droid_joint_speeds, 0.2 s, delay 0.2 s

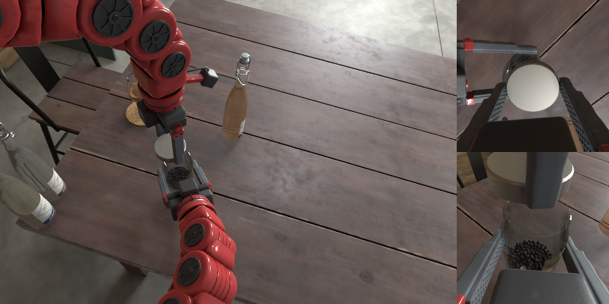R joints 28 1 0 27 55 -26 -60, 610 -158 116, 71 53 -45, 60 -80 0, 65. L joints -31 38 -1 -11 0 -23 172, 612 -145 205, 0 0 -100, 64 76 0, 63. Torso joints 732. Camera 311 -307 713, 54 8 -84, 28 -96 9

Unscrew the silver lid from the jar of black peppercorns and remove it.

[0.30, 0.00, 0.07, -0.04, 0.25, -0.05, -0.27, 0.31, 0.08, -0.11, 0.03, -0.08, -0.02, 0.20, -0.24, 0.33, 0.000]
